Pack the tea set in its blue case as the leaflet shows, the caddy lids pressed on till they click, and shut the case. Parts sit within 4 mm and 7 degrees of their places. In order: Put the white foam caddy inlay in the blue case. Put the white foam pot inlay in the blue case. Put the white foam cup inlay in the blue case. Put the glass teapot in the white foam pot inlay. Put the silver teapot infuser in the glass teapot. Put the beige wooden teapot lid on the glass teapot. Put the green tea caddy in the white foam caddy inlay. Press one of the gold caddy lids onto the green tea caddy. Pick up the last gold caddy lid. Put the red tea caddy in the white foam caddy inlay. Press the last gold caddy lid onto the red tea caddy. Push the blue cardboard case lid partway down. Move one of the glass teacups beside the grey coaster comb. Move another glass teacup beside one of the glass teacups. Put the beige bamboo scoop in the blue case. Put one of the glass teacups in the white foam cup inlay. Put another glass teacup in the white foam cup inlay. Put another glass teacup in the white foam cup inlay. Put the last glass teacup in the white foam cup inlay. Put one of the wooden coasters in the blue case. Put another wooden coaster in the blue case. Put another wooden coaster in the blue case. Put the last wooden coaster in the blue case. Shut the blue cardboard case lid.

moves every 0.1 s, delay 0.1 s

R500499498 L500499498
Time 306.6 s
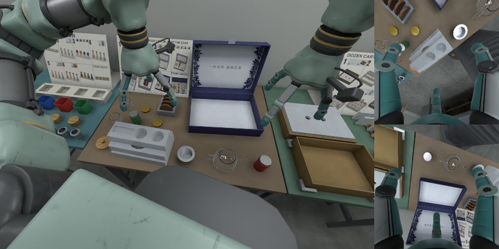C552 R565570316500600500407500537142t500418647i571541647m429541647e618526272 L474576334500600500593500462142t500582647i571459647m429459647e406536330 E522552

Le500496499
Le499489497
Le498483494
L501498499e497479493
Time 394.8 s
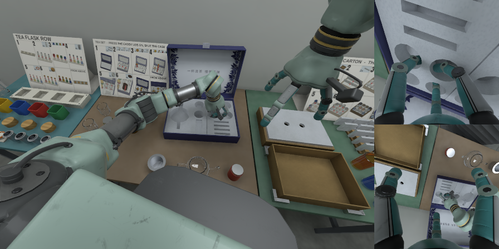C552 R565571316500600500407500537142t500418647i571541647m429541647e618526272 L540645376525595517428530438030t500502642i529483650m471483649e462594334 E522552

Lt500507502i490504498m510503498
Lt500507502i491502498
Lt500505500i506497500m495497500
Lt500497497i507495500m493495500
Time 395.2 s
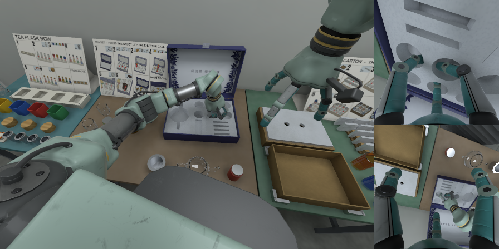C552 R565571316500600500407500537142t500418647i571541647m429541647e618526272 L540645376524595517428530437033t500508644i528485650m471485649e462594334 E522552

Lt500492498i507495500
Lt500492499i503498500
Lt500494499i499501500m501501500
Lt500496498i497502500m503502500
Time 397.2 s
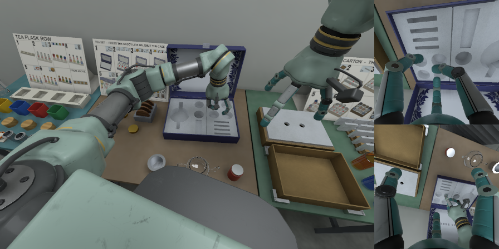C552 R565571316500600500407500537142t500418647i571541647m429541647e618526272 L535622363510599505406511467038t500497640i534481647m466481647e461574342 E522552

L492481478497520509500
L492485478498521507500
L492489478499521504500
L492492479499522502500
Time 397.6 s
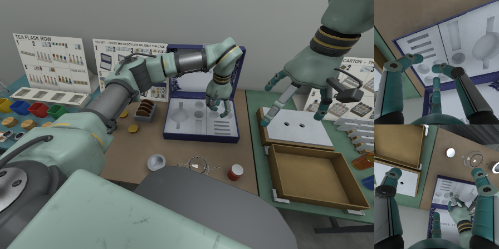C552 R565571316500600500407500537142t500418647i571541647m429541647e618526272 L532616356501600501400501490038t500497641i534481646m466480646e462566343 E522552

L491494480500522500500
L492495481500522500500
L492495481500522500500
L492496481499522500500
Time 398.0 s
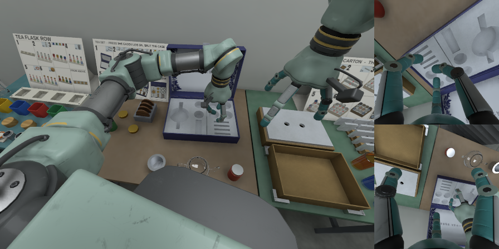C552 R565571316500600500407500537142t500418647i571541647m429541647e618526272 L529614350501600500401501516038t500497641i534481646m466480646e460564344 E522552

L492496481499522500500
L492496480500522500500
L492495480500522500500
L492495481500522500500
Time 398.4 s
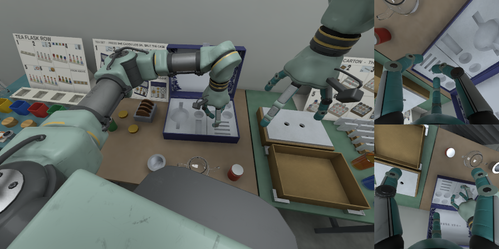C552 R565571316500600500407500537142t500418647i571541647m429541647e618526272 L527613343501600500409501541038t500497640i534481646m466480646e457562344 E522552

L493495482500520500500
L493496484500518500500
L495497486500515500500
L496497490500511500500
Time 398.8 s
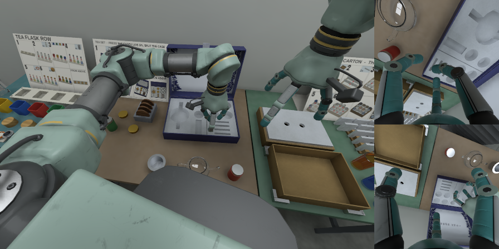C552 R565571316500600500407500537142t500418647i571541647m429541647e618526272 L525612338501600500421501561038t500497640i534481646m466480646e455560344 E522552

hold
L498498497
hold
hold
hold
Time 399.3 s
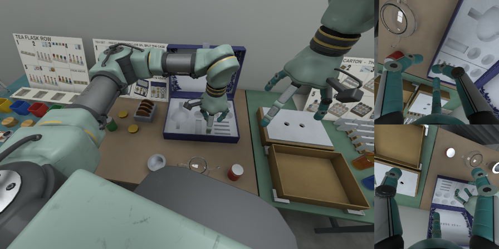C552 R565571316500600500407500537142t500418647i571541647m429541647e618526272 L524612336501600500425501566038t500497640i534481646m466480646e454559344 E522552

L499499496500505500500t500525505i490505500m509506500
L498499493500509500500t500535506i498501500m502501500
L496499490500515500500t500538505i507496500m493496500
L495500488500518500500t500531501i517490500m483490500
L495500487500521500500t500530499i522487500m478488500
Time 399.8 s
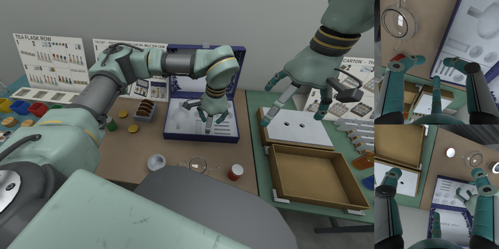C552 R565571316500600500407500537142t500418647i571541647m429541647e618526272 L523612335501600500431501573053t500529647i532482647m468482647e454559345 E522552

L495500487500521500500t500531499i523487500m477487500
L495500486500522500500t500520500
L495501486500522500500t500512500
L494501485500522501500
